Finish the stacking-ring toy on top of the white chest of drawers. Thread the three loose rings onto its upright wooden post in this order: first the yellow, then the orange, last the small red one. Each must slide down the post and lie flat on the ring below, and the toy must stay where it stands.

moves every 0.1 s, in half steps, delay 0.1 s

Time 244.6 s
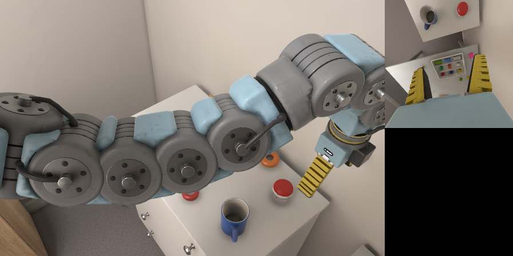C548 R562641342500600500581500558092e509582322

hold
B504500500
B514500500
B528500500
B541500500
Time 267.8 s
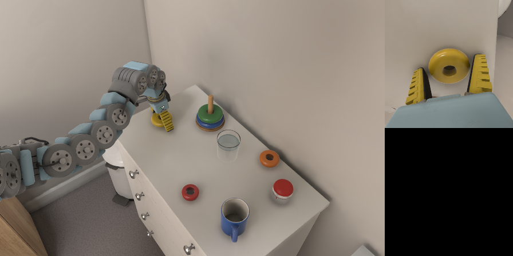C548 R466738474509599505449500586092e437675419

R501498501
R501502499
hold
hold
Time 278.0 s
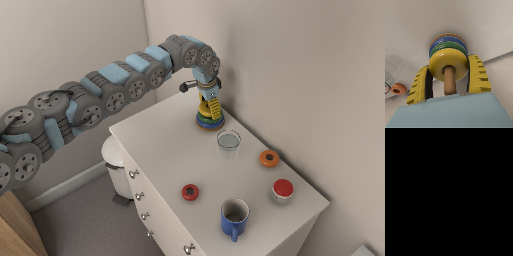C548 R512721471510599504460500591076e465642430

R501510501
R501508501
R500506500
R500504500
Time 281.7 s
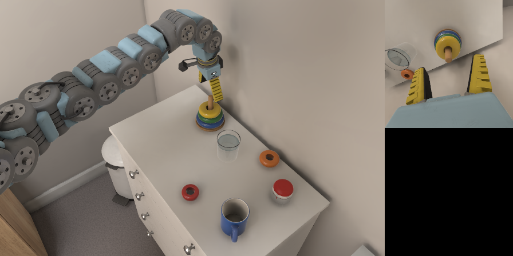C548 R512698471510599504460500592089e463628431

R506500489504516502500
R509500483504522502500
R509498480504530502500
R513498476504534502500
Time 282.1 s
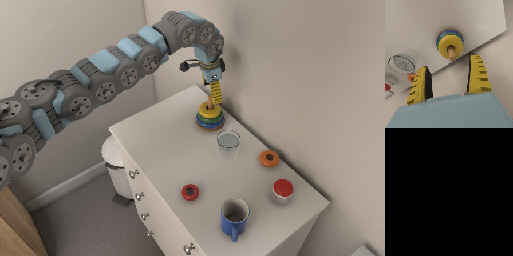C548 R514698468509599505475497597082e464628429

R512500472504536502500
R513500471506536503500
R512500472504536504500
R513500473503536503500
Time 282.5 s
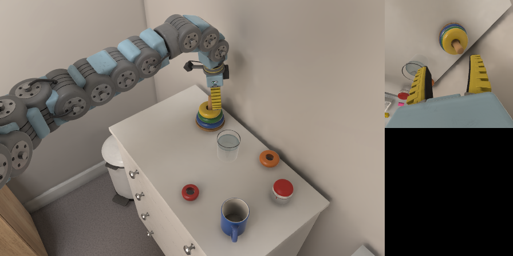C548 R517698462508599507503493600082e464627426

R513500473504536502500
R511500473506534503500
R512500472504534504500
R513500473503536503500
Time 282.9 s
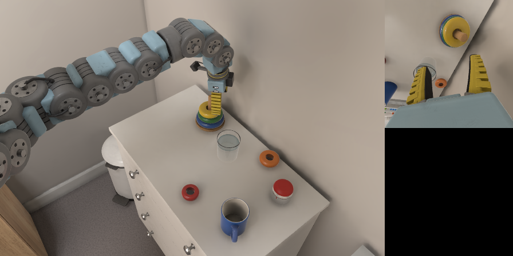C548 R520697456508599509530489595082e465626422

R515500475503536503500
R516500473506536503500
R519498474506536503500
R518498475506536503500
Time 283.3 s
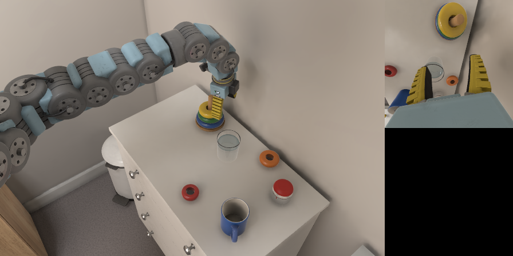C548 R523698450509599510556487582082e467625418

R520498475504536502500
R520498478504536502500
R520498478506534503500
R519498476506534503500
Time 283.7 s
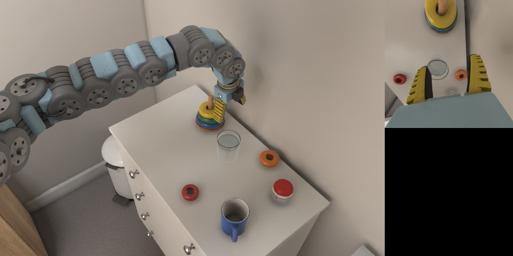C548 R527697445509599511577486563082e469624415

R519500476504536502500
R520500478504536502500
R520500478504536504500e513510485
R519500476504536504500
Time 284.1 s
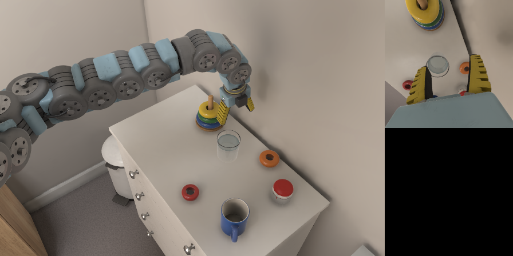C548 R532697440511599512591486539082e472624411

R517500478506536503500
R519498482506536503500
R520500478504534502500
R522500476504534502500
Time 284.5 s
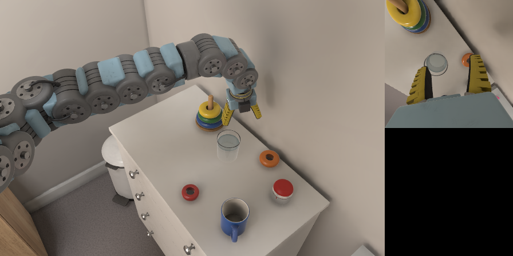C548 R536697435511599513599487511082e475625408

R523500478506536503500
R523500481506536503500e519506485
R523500481506536503500
R522502482506536503500
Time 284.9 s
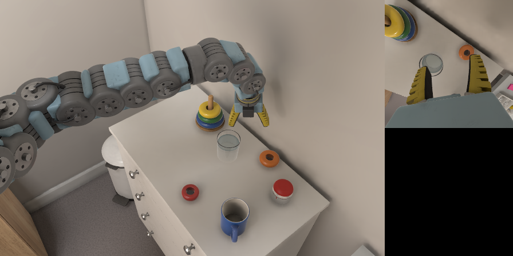C548 R541697430513598513598489483082e478625405

R524500485506536503500
R526502486504534502500
R527502485504534502500
R526500486506536503500
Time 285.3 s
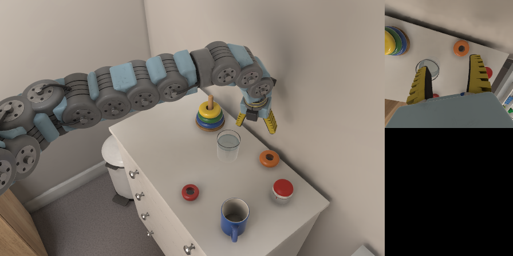C548 R547697427515598513590492456082e482625402

R526500489506536503500
R527500491506536503500
R527502491506536503500
R529502489506534503500
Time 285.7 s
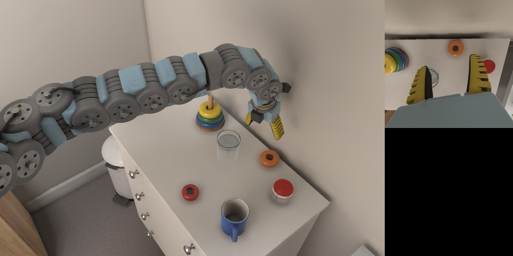C548 R553697424516598512574497433082e488625400

R529500489504530502500
R527500491504522502500
R521500493503512500500
R517498495
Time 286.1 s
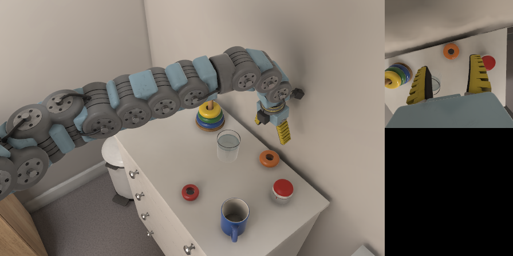C548 R559698422516598512559500419082e494626397

R511498497
R511500497
hold
hold
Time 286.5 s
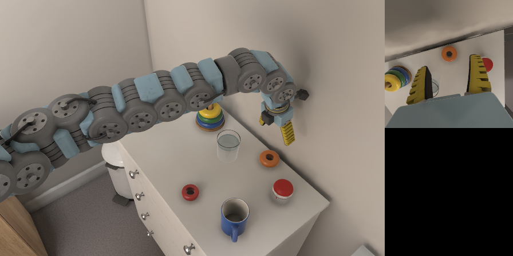C548 R561698421517598511558500418082e497626395

R499498501
hold
R500500500
R500508500
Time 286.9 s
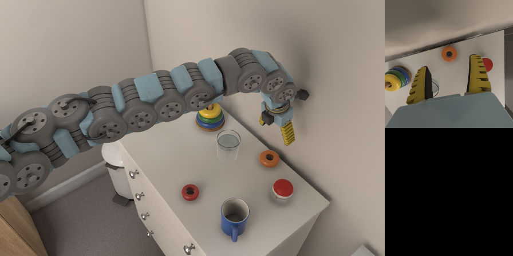C548 R561698421517598512558500419082e497626395

R500522500e500520500
R500538500e499536499
R500550500e501548499
R500546500e499544499
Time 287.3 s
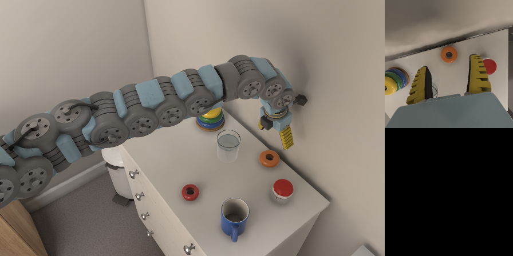C548 R561704421517598512558500419082e497631395

R501542499e499542499
R500544500e499542499
R500542500e499542499
R501542501e500544500
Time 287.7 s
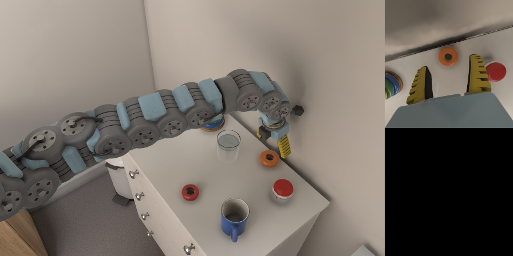C548 R561715421517598512558500419082e497641395

R501540501e500544500
R500532500e499538499
R500518500e499522501
hold
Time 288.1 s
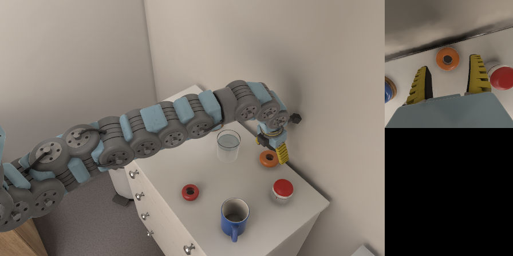C548 R561723421517598512558500419082e497650395

R500500500
hold
hold
hold
R500502500
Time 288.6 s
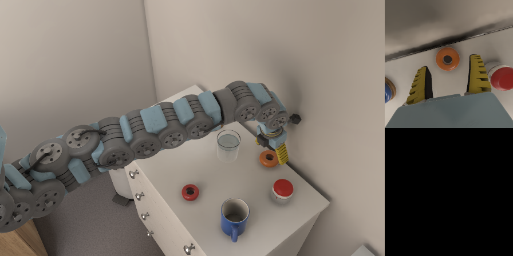C548 R561723421517598512558500419082e497651395

R501506501
R500510503
R500510503
R498510504
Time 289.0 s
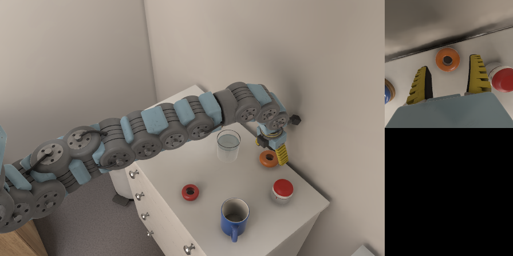C548 R561724422517598512558500419082e497652395

R501510504
R501512504
R500512503
R499512501
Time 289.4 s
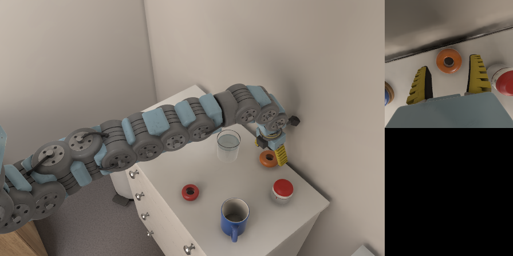C548 R561727423517598512558500419082e497654395

R500512503
R500512503
R500512503
R500512503
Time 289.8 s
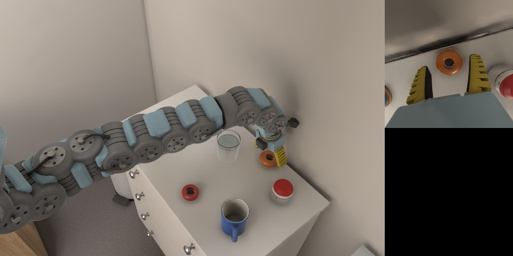C548 R561729423517598512558500419082e498656395

R500512500
R501512499
R500510500
R500510500
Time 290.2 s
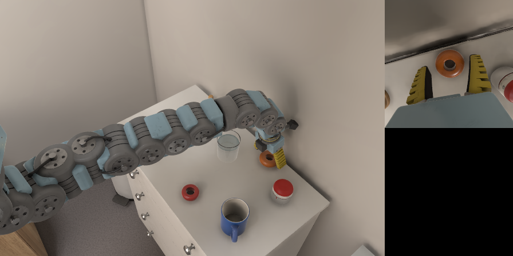C548 R561732423517598512558500419082e498657394

R499510501
R499510501
R500510500
R500510500
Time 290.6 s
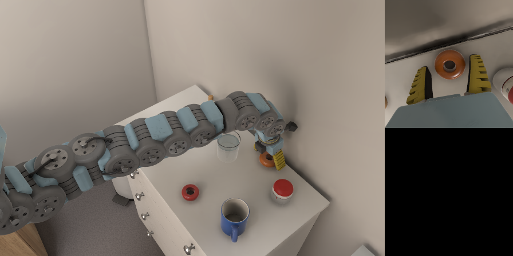C548 R561734423517598512558500419082e498659394

R500510500
R500508500
R500506500
hold
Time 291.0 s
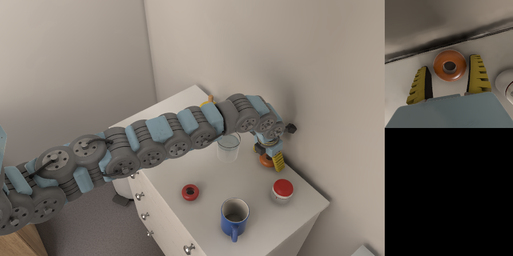C548 R561736423517598512558500419082e498661394

hold
hold
R503500497501500499482
R504500496
hold
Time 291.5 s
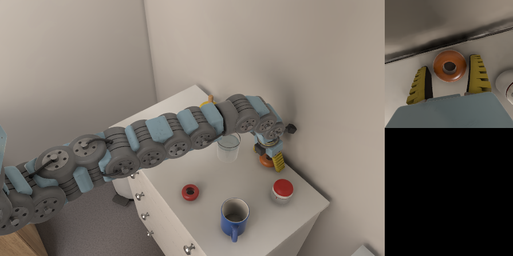C548 R561736423517598512558500419081e498661394

R501502499
R500502500500500500496
hold
hold
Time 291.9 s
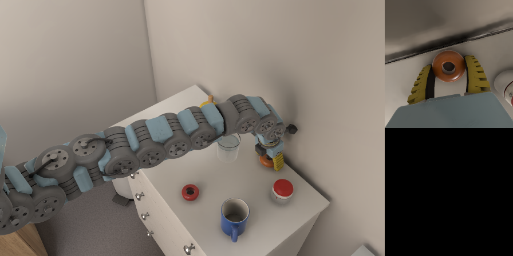C548 R562736423517598512558500419066e498661394

hold
hold
R499498499
R499494499
R499486499
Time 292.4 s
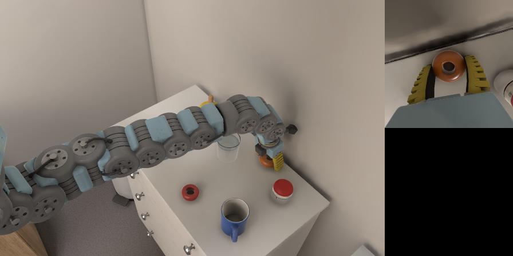C548 R561736423517598513558500419065e498660394

R499480499
R496480498
R494484497499500501500
R496488496
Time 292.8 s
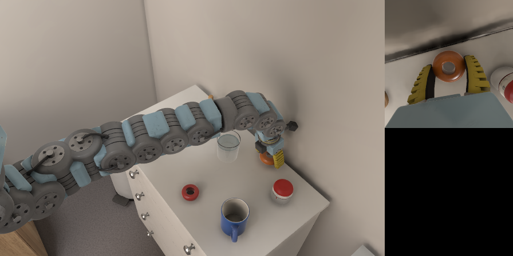C548 R561731422518598513558500419065e497657395

R496492498
R497496500
hold
hold
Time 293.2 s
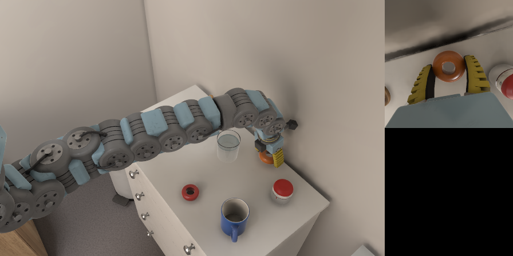C548 R560730422517598512558500419065e496656395

R497490500
R497480500
R497470500
R497460497
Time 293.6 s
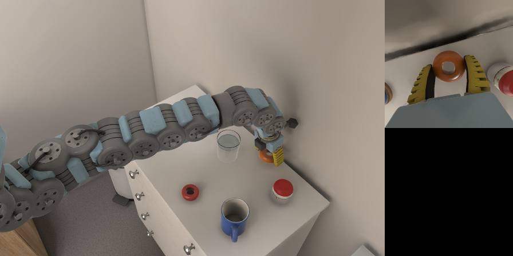C548 R560727422517598512558500418065e496654395

R494448497
R492438497
R489434500
R484438507
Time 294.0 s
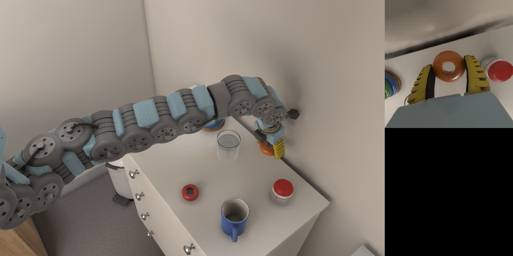C548 R558715421517598513558500419065e493647396

R478446518
R471452528
R467456535
R467458537e474474528
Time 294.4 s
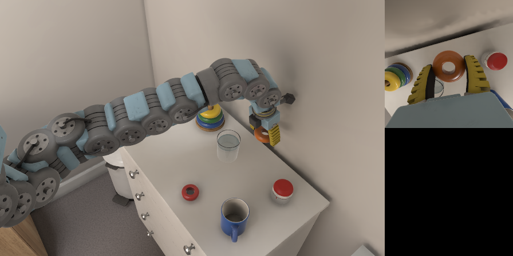C548 R553703426517598513558500419065e488642400

R461464540
R457470544
R458482546
R461490546
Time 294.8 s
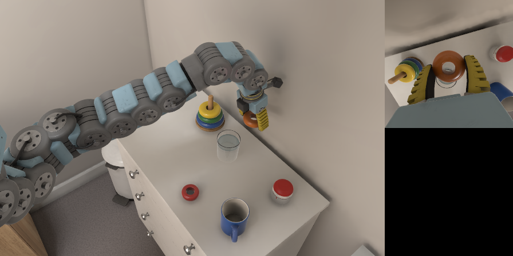C548 R544696435517598513558500419065e480638406

R459496550
R456500550
R456502550
R458502551
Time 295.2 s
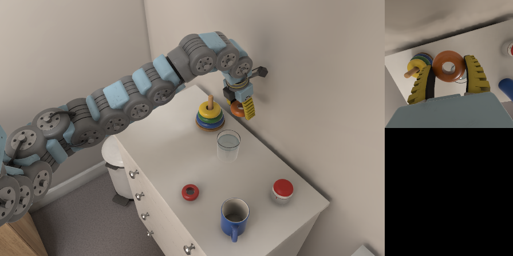C548 R534695446517598512558500419065e473639413

R459500553
R459498553
R458498551
R459500550
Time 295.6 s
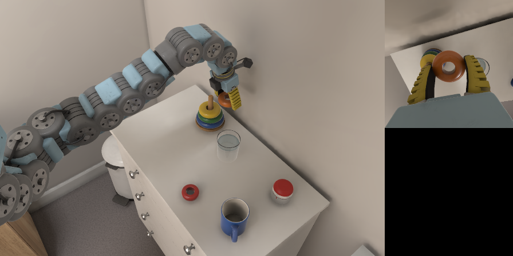C548 R525695457517598512558500419065e466641420

R461504549
R464508546
R469512537
R477512528
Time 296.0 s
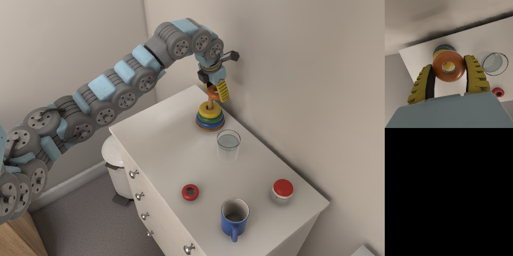C548 R516696468517598512558500419065e460641427

R484510518
R488506514
R494504508
hold
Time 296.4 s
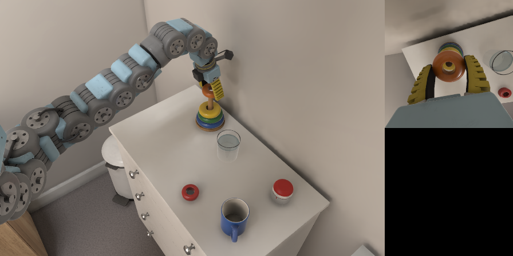C548 R513698472517598512558500418065e457643429

hold
hold
hold
R499502499
R499506499
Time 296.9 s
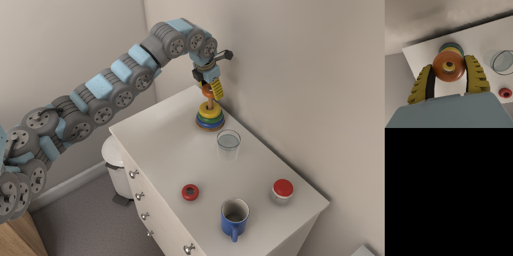C548 R513699472517598512558500419065e457643429

R500508500
R501510501
R500510500
R499510499
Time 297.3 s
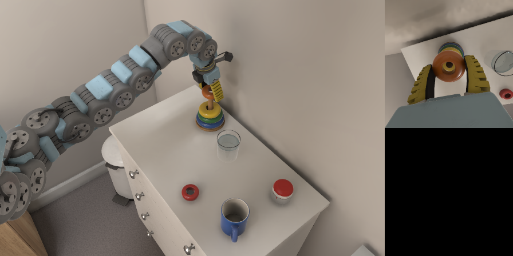C548 R513701472517598512558500419065e457644429

R500512500
R501512499
R501510499
R500512500
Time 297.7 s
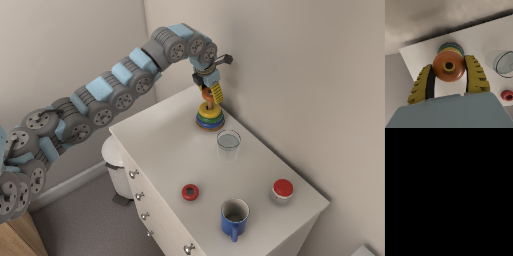C548 R513703472517598512558500419065e457646429

R499512501
R500512500
R500512500
R500510500
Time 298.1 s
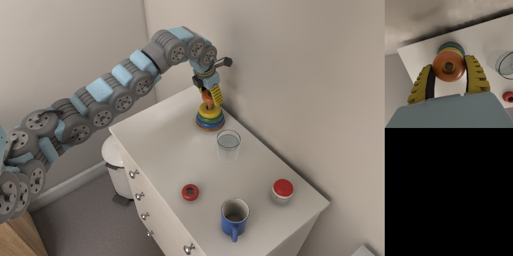C548 R513706472517598512558500419065e456647429

R499510501
R499510501
R500510503
R501512501
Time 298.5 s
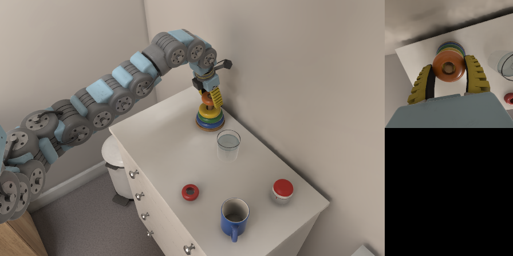C548 R513708472517598512558500419065e456649429

R500510500
R500510500
R500510500
R499510499
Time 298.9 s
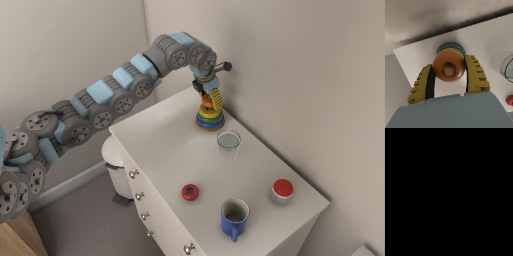C548 R513711472517598512558500419065e456650429

R499510499
R499510499
R501510499
R500510500
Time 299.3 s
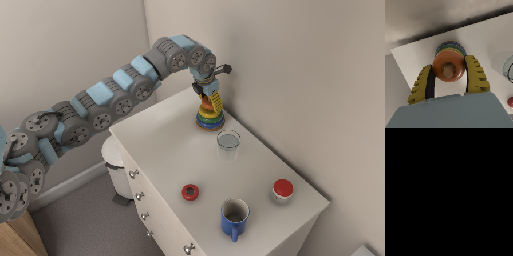C548 R512713472517598512558500419065e456651429

R500510500
R500510500
R500508500
R501506501
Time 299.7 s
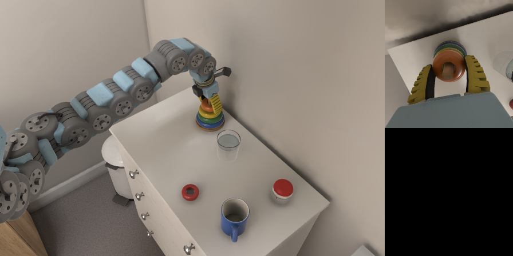C548 R512716472517598512558500419065e456653429

R501504501
R501502499
hold
hold
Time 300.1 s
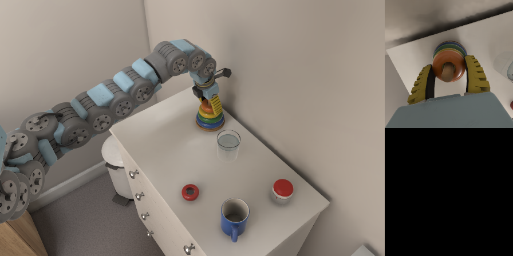C548 R512717471517598512558500419065e456654429

R501498501499500501514
R500500500499500501509
R500500500
hold
